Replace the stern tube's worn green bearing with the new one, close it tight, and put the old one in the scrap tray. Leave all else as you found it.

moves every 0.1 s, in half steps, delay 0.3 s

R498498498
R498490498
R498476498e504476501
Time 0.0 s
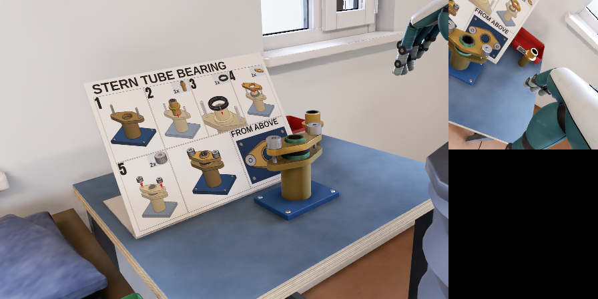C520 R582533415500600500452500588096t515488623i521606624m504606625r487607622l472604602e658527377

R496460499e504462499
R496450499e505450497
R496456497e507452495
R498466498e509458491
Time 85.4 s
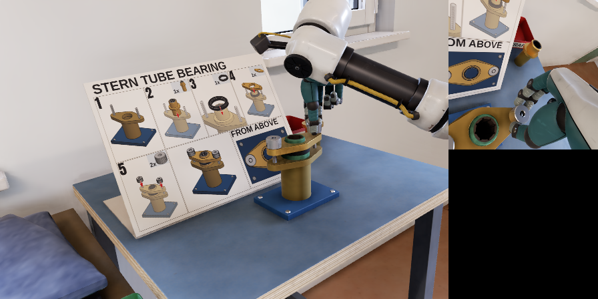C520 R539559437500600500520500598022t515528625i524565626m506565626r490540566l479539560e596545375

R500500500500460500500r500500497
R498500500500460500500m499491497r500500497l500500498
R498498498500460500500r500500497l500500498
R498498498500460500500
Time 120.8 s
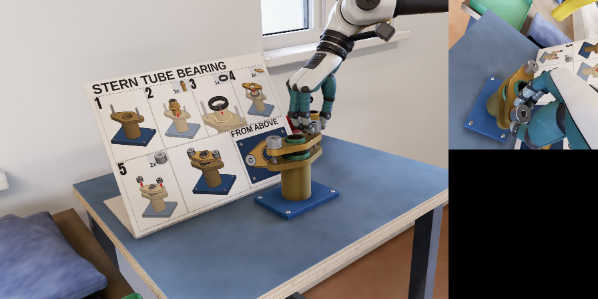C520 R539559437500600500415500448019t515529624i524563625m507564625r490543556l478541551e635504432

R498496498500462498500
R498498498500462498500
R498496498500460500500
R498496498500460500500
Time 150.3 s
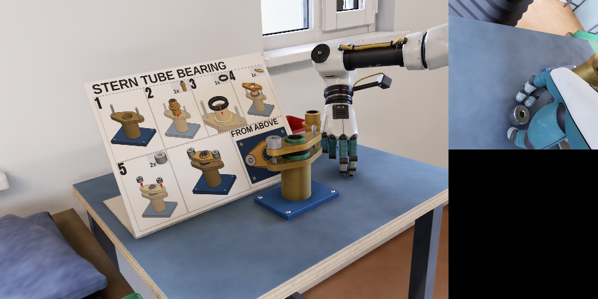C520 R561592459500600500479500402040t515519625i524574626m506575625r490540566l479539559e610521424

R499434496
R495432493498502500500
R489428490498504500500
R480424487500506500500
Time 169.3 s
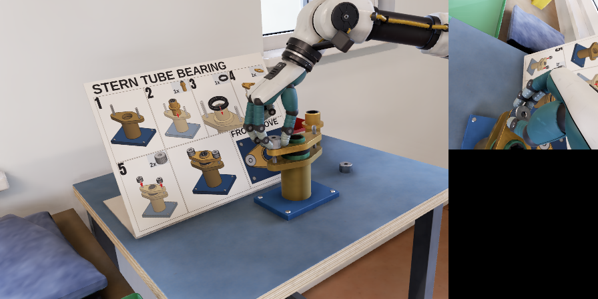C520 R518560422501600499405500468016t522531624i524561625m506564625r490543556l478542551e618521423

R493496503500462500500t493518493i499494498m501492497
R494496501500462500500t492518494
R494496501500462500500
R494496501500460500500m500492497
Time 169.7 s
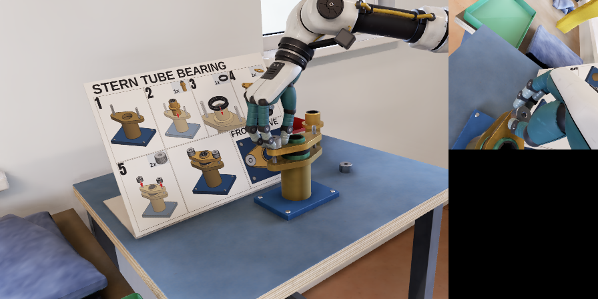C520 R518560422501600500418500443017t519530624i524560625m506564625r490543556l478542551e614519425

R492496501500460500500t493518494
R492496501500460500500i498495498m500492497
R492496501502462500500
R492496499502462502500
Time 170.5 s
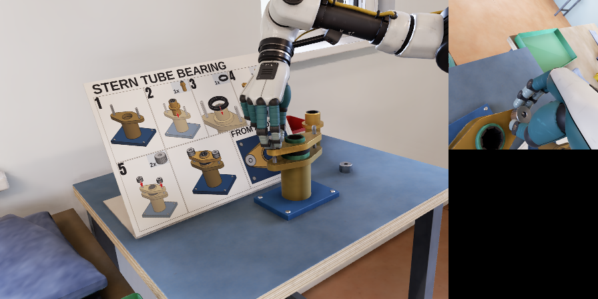C520 R519560422501600501460501408018t517530624i524561625m507565626r490543556l478542551e599522422

R490496497500464500500
R490496497500476500500
hold
hold
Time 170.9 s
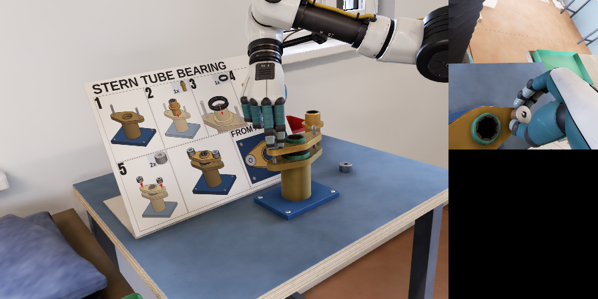C520 R518560422501600500484500401018t517530624i524561625m507566626r490543556l478542551e589523418

Rt495513496i499495499m499494498
Rt498504499i500498500m500498500
Rt500499500i500501500m500501500
R491496495t500497500i500503500m500503500
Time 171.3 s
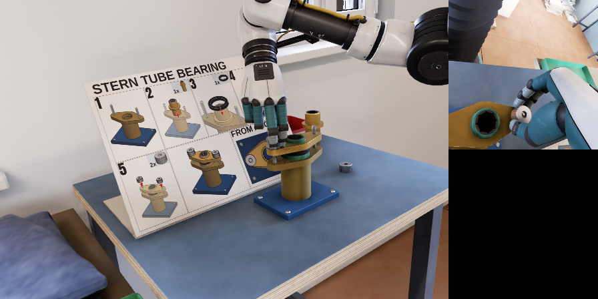C520 R518560423501600501497501400018t516530624i524561625m507566626r490543556l478542551e586524416

Rt499496500i499505500m500505500
Rt498490500i499510500m500508500r500498504l500498504
Rt498490499i499510499l500499503
Rt499495499i500506500m499503499r500498507l501498506
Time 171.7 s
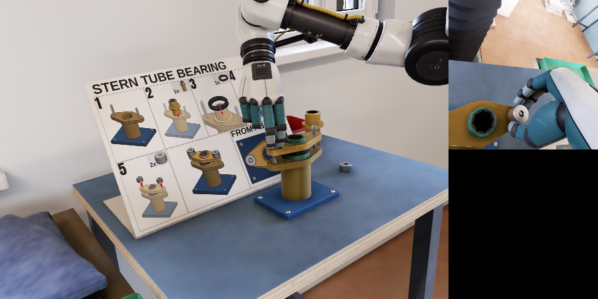C520 R517559422501600501497501400025t517526625i524565625m507568626r490543556l478542551e585524416

Rr500500504
Rt500502501r500500504l500500503
Rt500501500l500500502
Rr500500502
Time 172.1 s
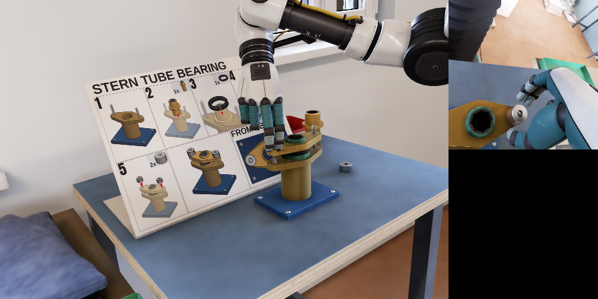C520 R517559422501600500497500400042t515518624i524575625m507575625r490541562l478539556e585524416

hold
Rr500499501l501500501
Rr500499501
R502496498500502500500
R502498498500516500500
R502498498500530500500
R502496498502538500500
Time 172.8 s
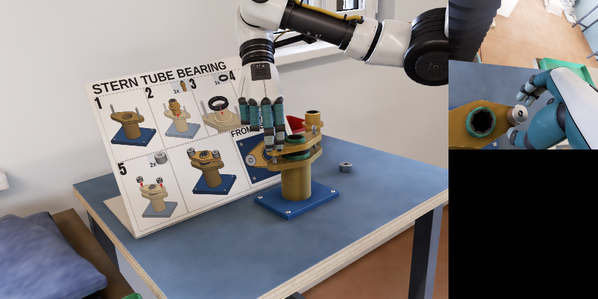C520 R517559422501600500497500400041t515519624i524575625m506575625r490540565l479539559e585524416

R502496498500540502500
R502496498500540502500
R502496498500540500500
R500496498500538500500
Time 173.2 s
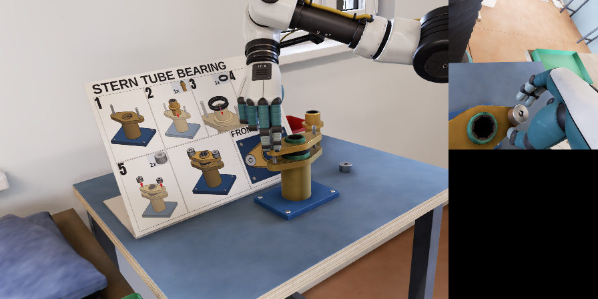C520 R517560422501600501479501402041t515519624i524575625m506575625r490540566l479539560e591523419

R500496498500540500500
R500496498500540500500
R500498498500540500500
R500498500502538502500
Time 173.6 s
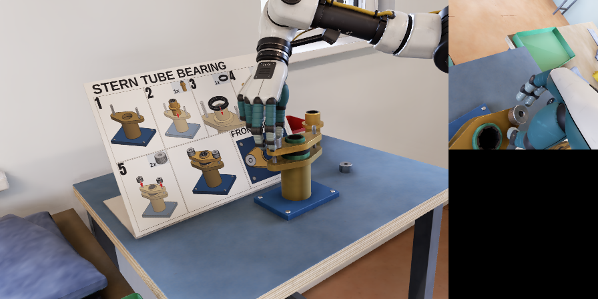C520 R517559422501600500453501412041t515519624i524575625m506575625r490540566l479539560e601521423

R500498498502538502500
R500498498500540500500
R501498496500540500500
R500496498500540500500
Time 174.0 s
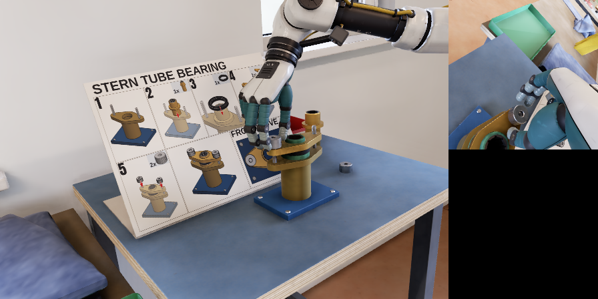C520 R517559423501600500429501429041t515519624i524575625m506575625r490540566l479539560e609519425

R500496498500540500500
R500498498500540500500
R501500496500538500500
R499498496502538500500
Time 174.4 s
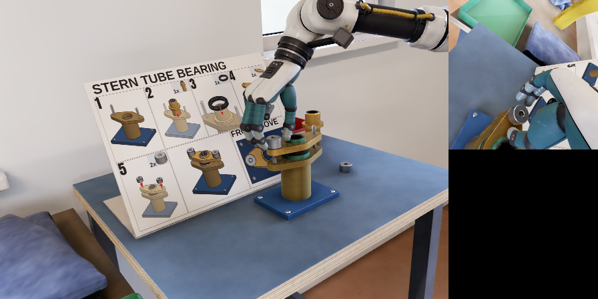C520 R518559423501600500414501449041t515519624i524575625m506575625r490540566l479539560e616519425

R499498496502540500500
R500498498500540500500
R500498498500540500500
R500498498500538500500
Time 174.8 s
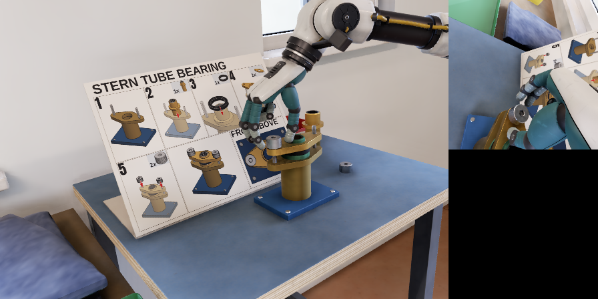C520 R518559423501600499402501479041t515519624i524575625m506575625r490540566l479539560e619522422

R498498498502538500500
R498498498502538498500
R499498496500540498500
R499498496500540500500
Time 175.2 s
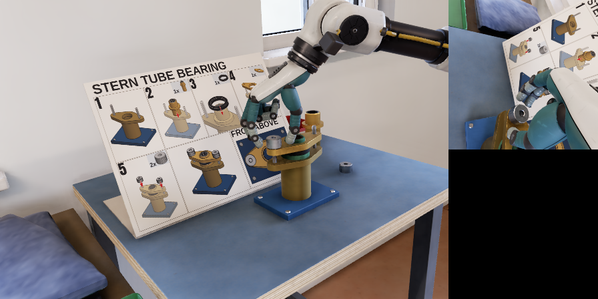C520 R518559422500600499400500508041t515519624i524575625m506575625r490540566l479539560e620528414

R498496498502540500500
R498498498502538498500
R498498498500540498500
R498498498500540500500
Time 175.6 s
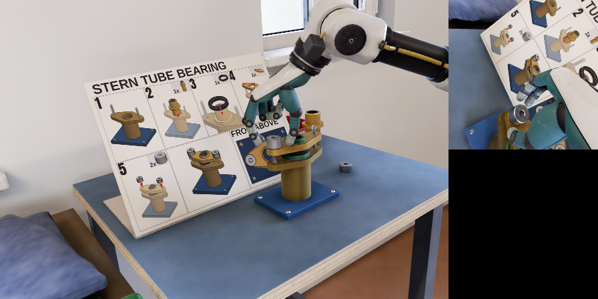C520 R518559422500600499407500536041t515519624i524575625m506575625r490540566l479539560e615537402

R498498500500540500500
R498498500502538498500
R498498498502538498500
R501498496500540500500
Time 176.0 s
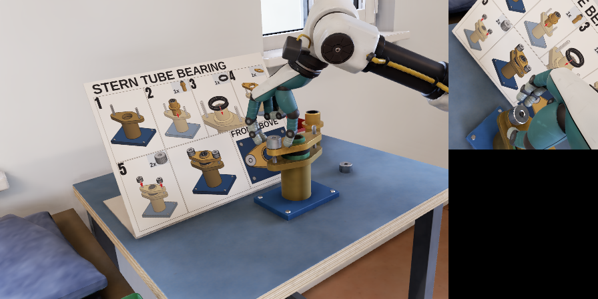C520 R518559422500600499421501561041t515519624i524575625m506575625r490540566l479539560e609542390

R500498498500540500500
R500498498500538498500
R498498498500538498500
R498498498500540500500
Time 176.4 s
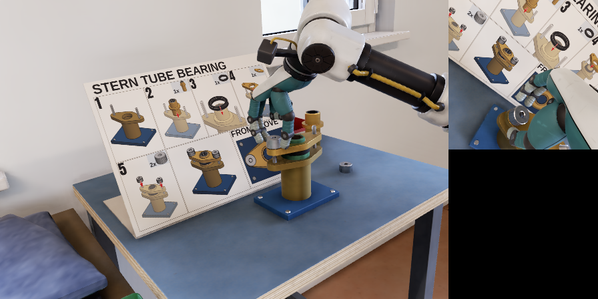C520 R518559422500600499442501581041t515519624i524575625m506575625r490540566l479539560e601544380

R498498498502540500500
R500498498502538500500
R500496498500538498500
R500498498500540498500
